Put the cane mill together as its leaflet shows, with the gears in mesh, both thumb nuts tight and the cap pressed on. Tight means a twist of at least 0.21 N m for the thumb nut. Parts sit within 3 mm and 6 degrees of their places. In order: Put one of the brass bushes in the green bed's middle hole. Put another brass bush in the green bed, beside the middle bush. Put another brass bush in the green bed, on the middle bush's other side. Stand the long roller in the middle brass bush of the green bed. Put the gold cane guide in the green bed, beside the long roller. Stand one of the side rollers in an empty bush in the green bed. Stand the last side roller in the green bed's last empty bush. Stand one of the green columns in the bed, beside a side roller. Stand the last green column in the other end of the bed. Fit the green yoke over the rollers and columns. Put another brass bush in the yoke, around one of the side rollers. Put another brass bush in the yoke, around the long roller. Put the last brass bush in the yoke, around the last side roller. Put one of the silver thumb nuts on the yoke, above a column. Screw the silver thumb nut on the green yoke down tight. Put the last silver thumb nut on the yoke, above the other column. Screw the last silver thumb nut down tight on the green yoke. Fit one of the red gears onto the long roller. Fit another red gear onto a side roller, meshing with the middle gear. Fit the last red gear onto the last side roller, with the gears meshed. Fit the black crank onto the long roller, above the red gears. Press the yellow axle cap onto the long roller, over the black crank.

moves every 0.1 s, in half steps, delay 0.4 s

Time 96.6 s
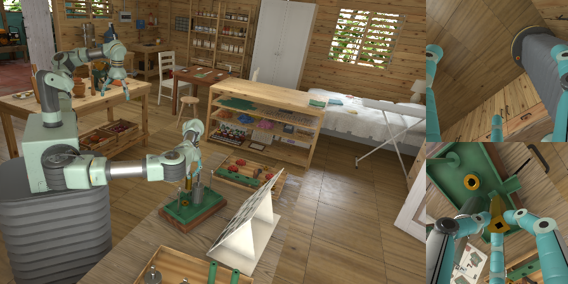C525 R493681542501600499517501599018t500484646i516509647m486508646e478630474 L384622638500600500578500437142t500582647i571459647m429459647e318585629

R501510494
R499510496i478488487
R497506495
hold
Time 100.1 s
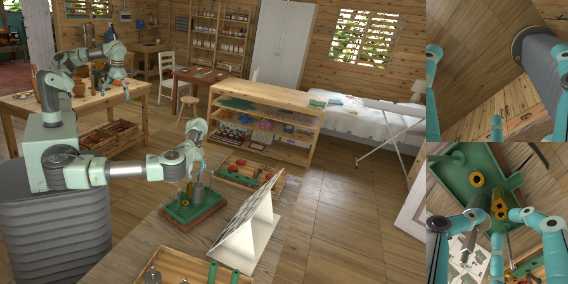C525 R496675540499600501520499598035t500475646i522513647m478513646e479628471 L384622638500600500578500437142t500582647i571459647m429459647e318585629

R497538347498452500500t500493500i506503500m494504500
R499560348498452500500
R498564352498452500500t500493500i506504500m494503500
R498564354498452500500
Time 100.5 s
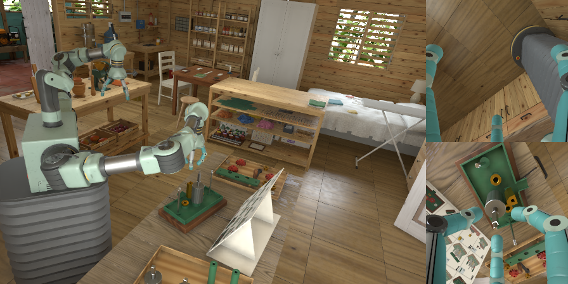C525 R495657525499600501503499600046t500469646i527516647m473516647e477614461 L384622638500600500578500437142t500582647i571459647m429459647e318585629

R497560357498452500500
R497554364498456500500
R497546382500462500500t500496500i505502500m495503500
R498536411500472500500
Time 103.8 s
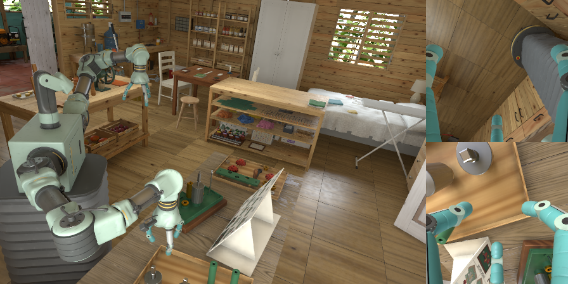C525 R481680435500600500467500594074t500456646i539522647m461523647e435626382 L417622625499600500560500420142t500582647i571459647m429459647e350585633

R489486467500492500500
R481476442500484500500
R475470422500480500500
R470468411500476498500
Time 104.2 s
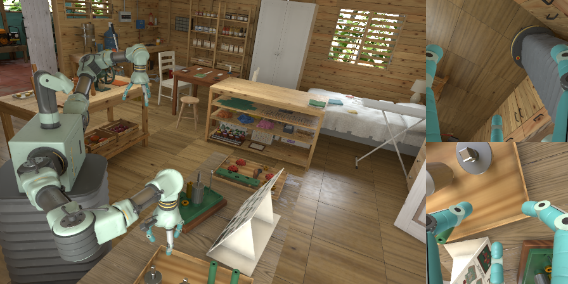C525 R481679435500600500466500594074t500456646i539522647m461523647e434626382 L417622625500600500560500420142t500582647i571459647m429459647e350585633

R470478411500478498500
R478498435500484500500
R488516464498490500500
R496518489
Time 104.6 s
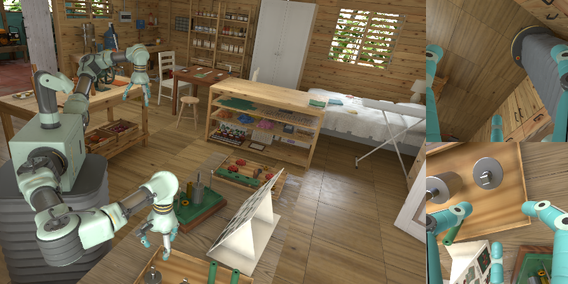C525 R478676425500600500457500591074t500456646i539522647m461523647e429626377 L417622625500600500560500420142t500582647i571459647m429459647e350585633

hold
hold
R496498499
hold
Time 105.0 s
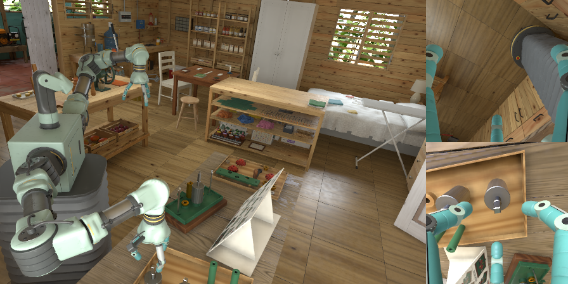C525 R475676414501600500449501586074t500456646i539522647m461523647e420627371 L416622625500600500560500420142t500582647i571459647m429459647e350585633

hold
hold
R498516501
R498540501
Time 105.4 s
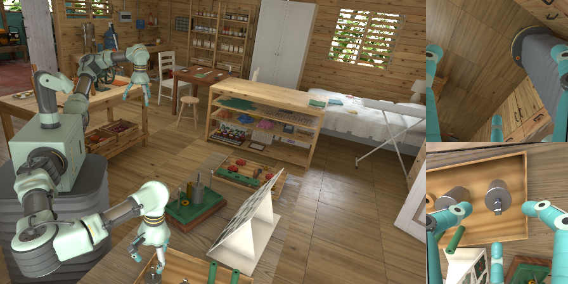C525 R475677414501600499449501586074t500456646i539522647m461523647e419627371 L417622625500600500560500420142t500582647i571459647m429459647e350585633

R498570500
R498586500
R498586500
R498574501
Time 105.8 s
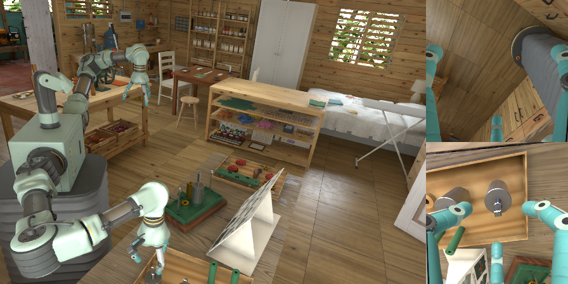C525 R475678414501600499449501586074t500456646i539522647m461523647e419627371 L417622625500600500560500420142t500582647i571459647m429459647e350585633

R498554500
R498538500
R498520500
hold
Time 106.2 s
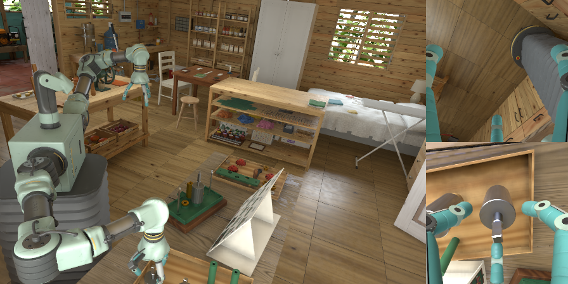C525 R475693414501600499449501586074t500456646i539522647m461523647e419632371 L417622625500600500560500420142t500582647i571459647m429459647e350585633

hold
hold
R498496501
Rt500504500i496498500m504498500
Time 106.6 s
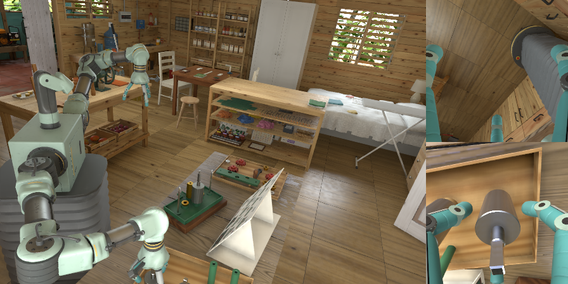C525 R475700414501600499449501586074t500456646i539522647m461523647e419635371 L417622625500600500560500420142t500582647i571459647m429459647e350585633

R499494504t500505500
Ri495498500m504497500
R498496501t500505500i495498500m504497500
Rt500505500i495497500m504497500
Ri496497500m504498500
Rt500504500i495497500m505498500
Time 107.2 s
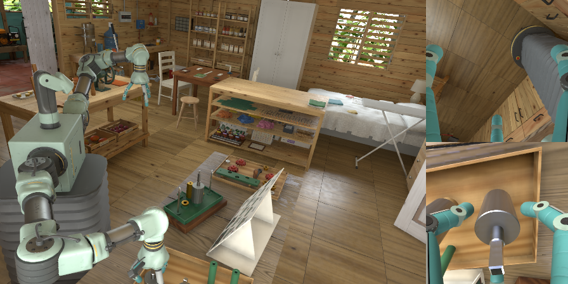C525 R475700414501600499449501586068t500459646i537521647m463521647e419635371 L417622625500600500560500420142t500582647i571459647m429459647e350585633

R498498500t500499500i495497500m505498500
Rt500499500i500500499m504497500
Ri500500499m504497500
Rt500506499i491495498m507496498
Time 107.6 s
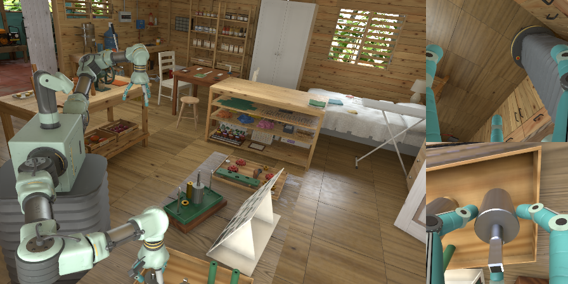C525 R475700414501600499449501586057t500464646i531518647m468518647e419635371 L417622625500600500560500420142t500582647i571459647m429459647e350585633

Rt500519494i475486490m522487490
R498494500t500530488i463479479m534480479
R498478500t500532485i460477475m537478475
R499456504t500531486i461477475
R501430521500496500500
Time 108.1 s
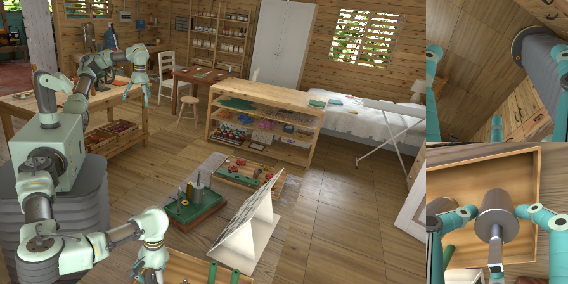C525 R475700414501600499449501586053t500464646i530518646m472516647e419635371 L417622625500600500560500420142t500582647i571459647m429459647e350585633

R503412548500492500500e530462519
R506404588500486500500m538480476
R511410620500480500500
R514418641500476500500
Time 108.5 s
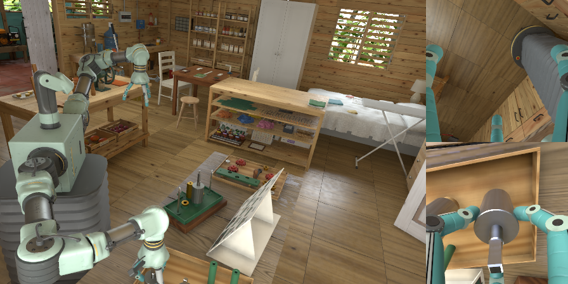C525 R475698414501600499449501586049t500467646i528517646m473515646e419634371 L417622625499600500560500420142t500582647i571459647m429459647e350585633

R515424647500476500500
R515426647500476500500
R515428647500476500500
R513428645500476500500
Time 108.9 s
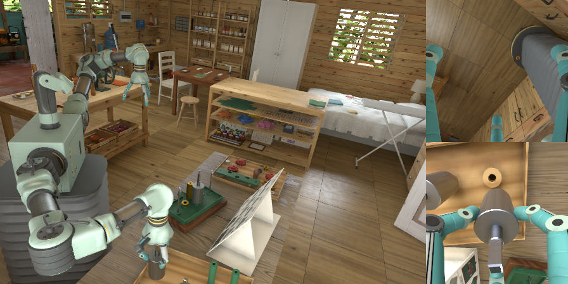C525 R476684427501600500442501582049t500467646i528517646m473515646e427628376 L416622624500600500560500420142t500582647i571459647m429459647e350585633

R513426645502476499500
R511426644502476499500
R513426645502476499500
R513426645500476500500
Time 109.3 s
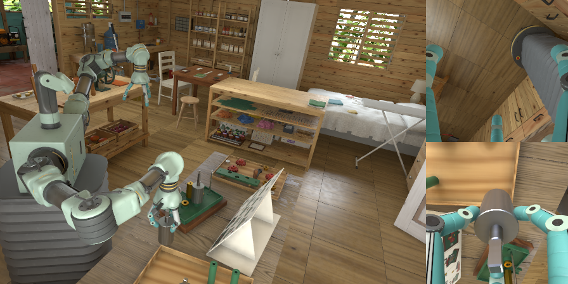C525 R480672453500600499431501572049t500467646i528517646m473515646e444620393 L417622625499600500560500420142t500582647i571459647m429459647e350585633

R516426643500476500500
R516426643500476500500
R514438641500478498500
R511484634500478498500
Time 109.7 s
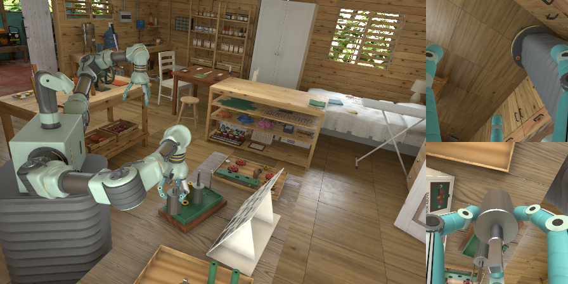C525 R482660480500600500421500561049t500467646i528517646m473515646e455611415 L417622625499600500560500420142t500582647i571459647m429459647e350585633

R509538619500480498500
R508588586502484499500
R508610553502490499500
R505620522
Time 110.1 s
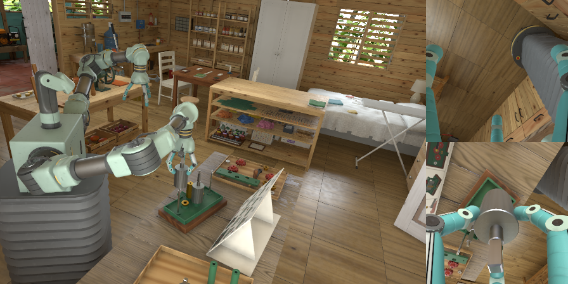C525 R486648509500600499412500547049t500467646i528517646m473515646e459600448 L417622625499600500560500420142t500582647i571459647m429459647e350585633

R501618502
R499596496
R497568495
R496532499
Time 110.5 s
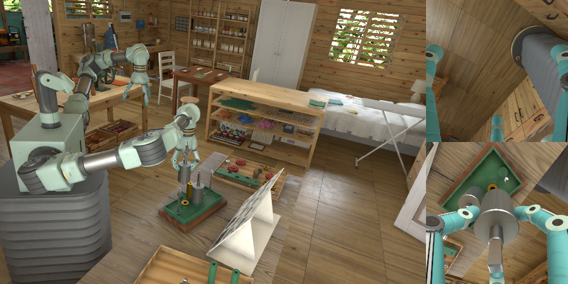C525 R488661525500600499408500539049t500467646i528517646m473515646e462609459 L417622626500600500560500420142t500582647i571459647m429459647e350585633

hold
R497494497
hold
hold
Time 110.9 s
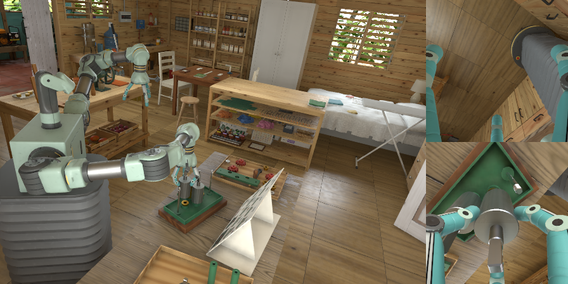C525 R489680526500600500408500538049t500467646i528517646m473515646e465621459 L417622625499600500560500420142t500582647i571459647m429459647e350585633

hold
hold
hold
R497490495
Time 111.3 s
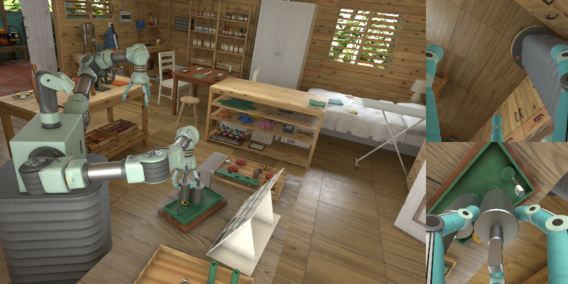C525 R488683526501600500408501538049t500467646i528517646m473516646e465623459 L417622625500600500560500420142t500582647i571459647m429459647e350585633

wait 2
R505500497500496500500
R510506500500494500500
R510512500500494500500
R504510501
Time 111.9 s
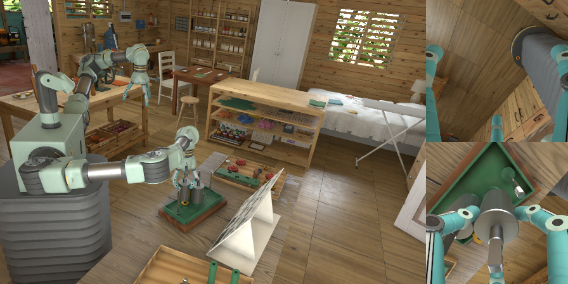C525 R489683526501600500408501538049t500467646i528517646m473515646e465623458 L417622625499600500560500420142t500582647i571459647m429459647e350585633

R499508498
R497506497
hold
hold
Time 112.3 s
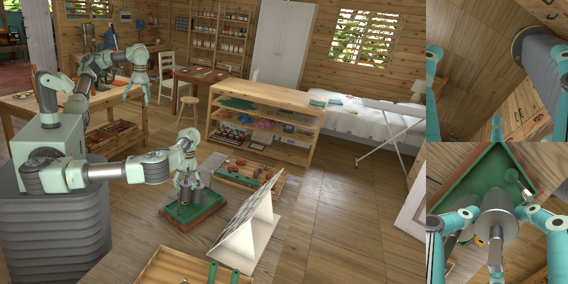C525 R490685526500600500407500536049t500467646i528517646m473516646e465625460 L417622625500600500560500420142t500582647i571459647m429459647e350585633

hold
R497496495
R497502495
R497508495
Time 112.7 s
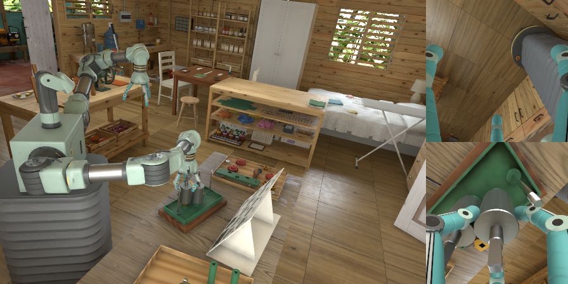C525 R491688526500600500406500535049t500467646i528517646m473516646e465626459 L417622625500600500560500420142t500582647i571459647m429459647e350585633

R499514496t500524490i470481483m530484484
Rt500508497i489493496m511494496
Rt500499500i501500500m499500500
Rt500498500i502501500m498501500
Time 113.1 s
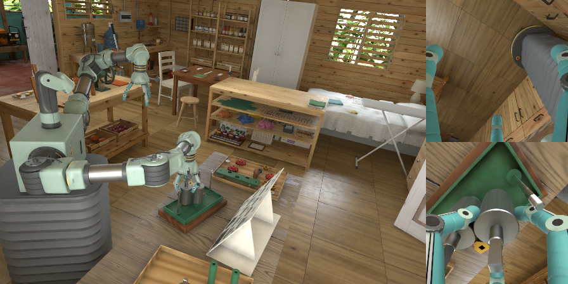C525 R491689526500600500406500535049t500467646i528517646m473516646e465626459 L417622625500600500560500420142t500582647i571459647m429459647e350585633

Rt500497500i502501500m498501500
Rt500496500i503502500m498501500
Rt500496500i504502500m495503500
Rm495503500
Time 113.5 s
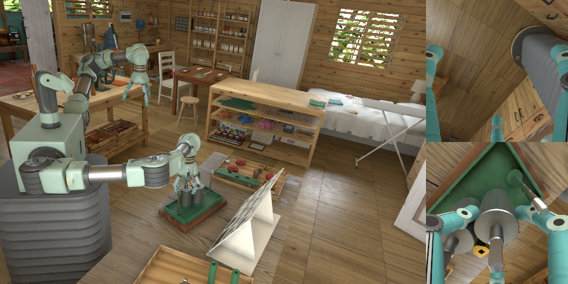C525 R491690526500600500406500535053t500465646i529518647m471517646e466628459 L416622625500600500560500420142t500582647i571459647m429459647e350585633

R497496497m497502500
R497480497
R497456497
R497424497
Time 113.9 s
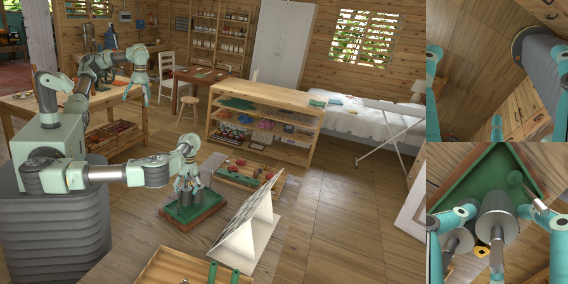C525 R491690526500600500407501535061t500461646i533520647m467519647e466628459 L417622625500600500560500420142t500582647i571459647m429459647e350585633

R496400491
R498386465500494500500
R502386431500490500500
R506416388500484500500
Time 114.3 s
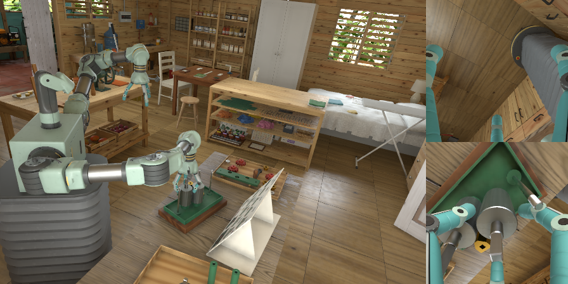C525 R491686526500600500406500535064t500460646i534520647m465520647e465626459 L417622625500600500560500420142t500582647i571459647m429459647e350585633

R509454358500480500500
R509486340500476500500
R509498338500476502500t500498501i502501500m498501500
R509504340500476502500
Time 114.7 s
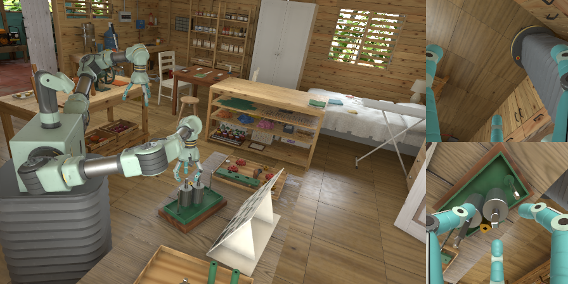C525 R491667519501600500405501532064t500460646i534520647m465520647e463613455 L416622626500600500560500420142t500582647i571459647m429459647e350585633

R511504340498476501500
R511506340498476500500
R511506338498478500500i501500500
R509508338500478500500
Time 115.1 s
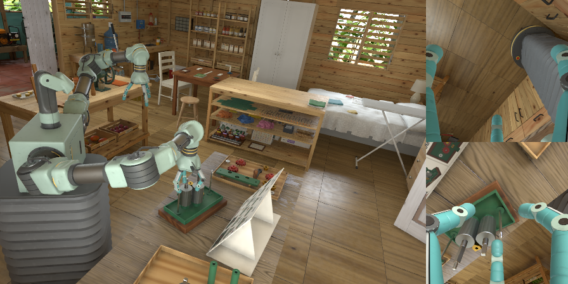C525 R493664491501600500402501518066t500459647i535521647m465521647e460609431 L417622625500600500560500420142t500582647i571459647m429459647e350585633

R510510334500476500500
R510508336500476500500
R512502336498476500500
R513502341498476500500
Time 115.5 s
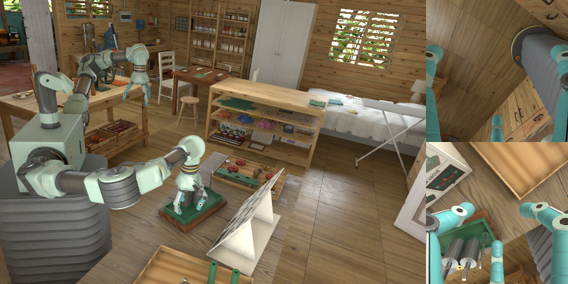C525 R495665462501600500400501503068t500458647i536521647m464521647e452610409 L416622625500600500560500420142t500582647i571459647m429459647e350585633

R514506343498476500500
R512516355500478500500
R509526373500480500500t500497500i503501500m497501500
R504538413498486500500
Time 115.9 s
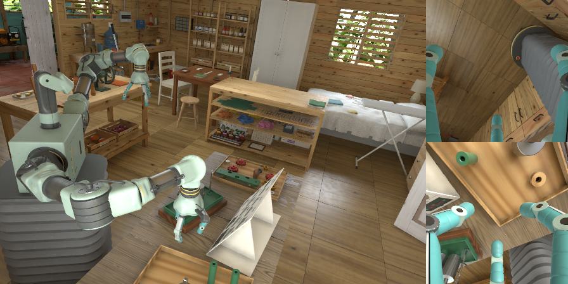C525 R498667433501600500401501489068t500458647i536521647m464521647e441612393 L417622625500600500560500420142t500582647i571459647m429459647e350585634

R501546453m498501500
R499534485i501501500
hold
hold
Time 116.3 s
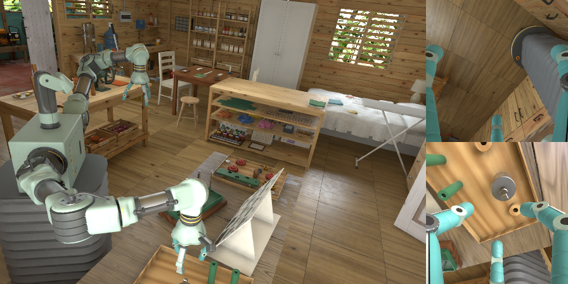C525 R500671406500600501403501475072t500456647i538522647m462522647e433616383 L417622625500600500560500420142t500582647i571459647m429459647e350585633

hold
hold
hold
hold
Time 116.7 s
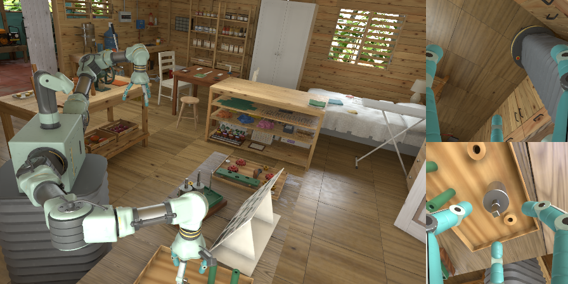C525 R501676404500600500404500474073t500455647i539522647m461522647e433618382 L417622625499600500560500420142t500582647i571459647m429459647e350585633

R500498502
R499498504
hold
hold
hold
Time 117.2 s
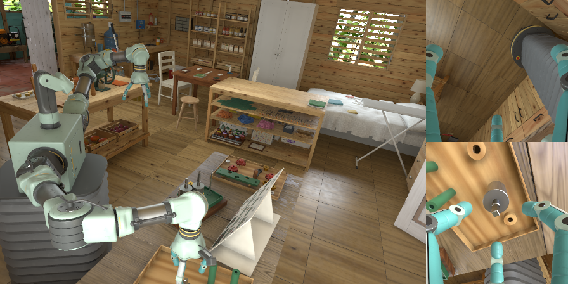C525 R501676404501600500404501474073t500455647i539522647m461522647e433618382 L417622625500600500560500420142t500582647i571459647m429459647e350585633

R493518503500490500500
R490540506500482500500
R490570506500480500500
R495584505
R497588503
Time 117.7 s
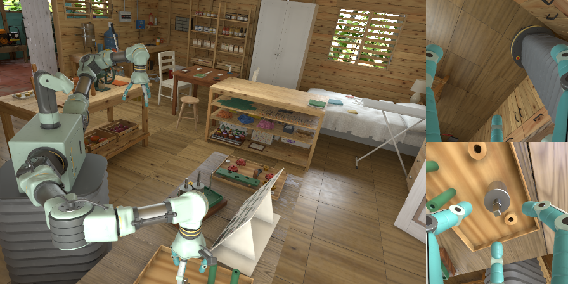C525 R501676404501600500404501474073t500455647i539522647m461522647e433618382 L417622625500600500560500420142t500582647i571459647m429459647e350585633

R498578501
R498558500
R496540499
R496520499
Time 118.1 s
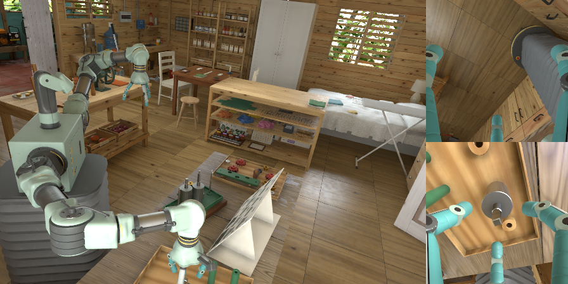C525 R500689405500600499407500464073t500455647i539522647m461522647e434625381 L416622625500600500560500420142t500582647i571459647m429459647e350585633

hold
hold
R496496501500498500500
hold
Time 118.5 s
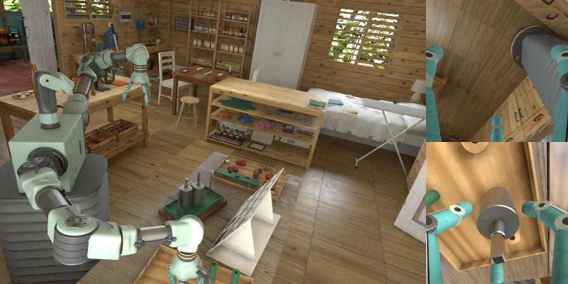C525 R500699405500600500407500464073t500455647i539522647m461522647e434629381 L417622625500600500560500420142t500582647i571459647m429459647e350585633

R498498500
R498498500
hold
R500496498
